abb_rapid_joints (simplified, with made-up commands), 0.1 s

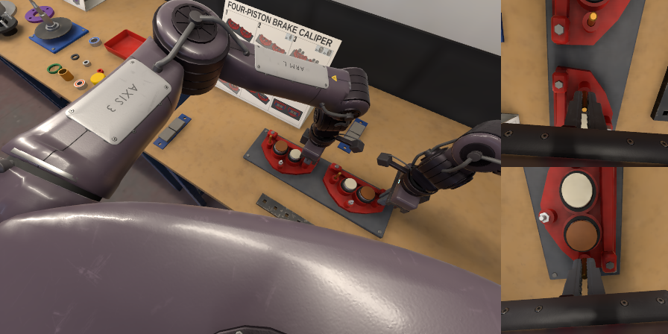R joints 101 76 -125 119 -67 -10 64, 355 -334 79, 0 0 -100, 92 -38 0, 7. L joints 91 -12 -114 69 -67 9 60, 447 -115 79, 0 0 -100, -92 39 0, 7. Torso joints 830. Base. Camera 116 8 659, 42 8 -90, 19 -98 0
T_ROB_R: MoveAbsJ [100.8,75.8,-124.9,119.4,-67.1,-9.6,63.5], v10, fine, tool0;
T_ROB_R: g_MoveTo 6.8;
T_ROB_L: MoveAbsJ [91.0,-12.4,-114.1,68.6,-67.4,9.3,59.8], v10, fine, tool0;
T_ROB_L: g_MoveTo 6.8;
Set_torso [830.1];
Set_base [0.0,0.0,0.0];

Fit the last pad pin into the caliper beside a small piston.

T_ROB_R: MoveAbsJ [99.6,75.4,-125.3,118.7,-65.7,-10.2,63.0], v80, fine, tool0;
T_ROB_R: g_MoveTo 0.0;
T_ROB_L: MoveAbsJ [90.1,-12.6,-114.6,68.1,-66.6,8.7,59.6], v60, fine, tool0;
T_ROB_L: g_MoveTo 0.0;
Set_base [0.0,0.1,0.0];
